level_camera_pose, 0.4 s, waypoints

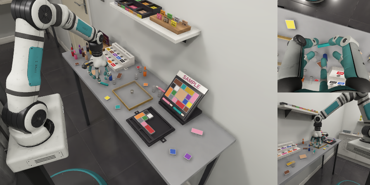R -225 744 971, 0 100 -1, 7 1 100, 53, tips 0 -34 147, 32 -11 146, 20 27 147, -20 28 147, -33 -11 147. Base. Camera 826, 0 67 74, 100 0 0
R444686493500600499507501600053t500500500i500500500m500500500r500500500l500500500 B500500500

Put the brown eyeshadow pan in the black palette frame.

R421687521500600500479500598053r500501499
